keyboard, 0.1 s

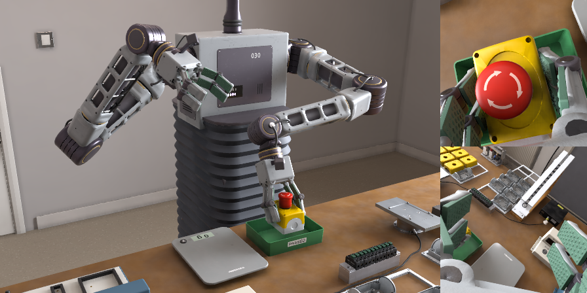R -16 239 1061, 71 51 -48, -55 -2 -84, 98. L 168 564 1114, 22 86 -46, -90 0 -43, 64. Camera 640, 0 32 95, 100 1 0

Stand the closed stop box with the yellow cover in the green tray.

R> d1 f9 s1 i1 e1 j1 x40 L> f8 w1 x11
